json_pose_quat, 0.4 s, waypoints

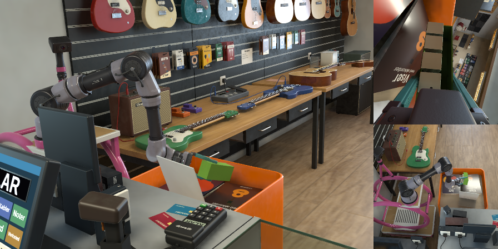R 818 256 872, 82 46 -33, 15 38 91, 68. Camera 1819 -1070 1540, -62 73 -27, 77 63 -6
{"arm": {"position": [0.818, 0.256, 0.872], "rotation": [0.355, 0.318, 0.751, 0.457], "gripper": 0.068}}

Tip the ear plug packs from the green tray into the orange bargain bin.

{"arm": {"position": [0.805, 0.264, 0.858], "rotation": [0.450, 0.173, 0.714, 0.508], "gripper": 0.066}}
